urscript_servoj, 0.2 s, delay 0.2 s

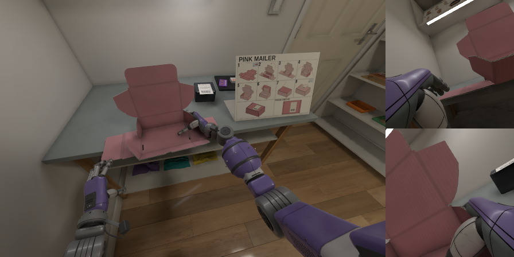R joints 54 13 -14 72 97 -34 -12, 643 -45 806, 19 94 -28, 96 -12 25, 96, tips 16 -10 124, 21 108 123, 4 107 125, -13 107 122. L joints 0 4 4 125 -19 -11 40, 446 222 767, 74 -9 -66, -66 -29 -69, 96, tips 15 12 123, 21 -105 124, 4 -106 125, -12 -107 122. Torso joints 349. Base. Head -11 46. Camera 187 -16 1230, 68 -14 -72, -20 -98 0
servoj([0.9470, 0.2274, -0.2431, 1.2615, 1.6875, -0.6000, -0.2106]) # right
rq_move(0) # right
set_thumb([0.016, -0.010, 0.124]) # right
set_index([0.021, 0.108, 0.123]) # right
set_middle([0.004, 0.107, 0.125]) # right
set_ring([-0.013, 0.107, 0.122]) # right
servoj([0.0083, 0.0646, 0.0727, 2.1757, -0.3250, -0.1893, 0.7010]) # left
rq_move(0) # left
set_thumb([0.015, 0.012, 0.123]) # left
set_index([0.021, -0.105, 0.124]) # left
set_middle([0.004, -0.106, 0.125]) # left
set_ring([-0.012, -0.107, 0.122]) # left
set_torso([0.349])
set_base([0.000, 0.000, 0.0000])
set_head([-0.2002, 0.7985])

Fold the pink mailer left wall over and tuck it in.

servoj([0.9426, 0.2023, -0.2112, 1.2200, 1.7409, -0.6377, -0.3256]) # right
set_thumb([0.004, -0.014, 0.120]) # right
set_index([0.023, 0.108, 0.122]) # right
set_middle([0.004, 0.106, 0.125]) # right
servoj([0.1272, 0.0687, 0.1348, 1.9691, -0.2982, -0.1158, 0.7246]) # left
set_index([0.021, -0.106, 0.124]) # left
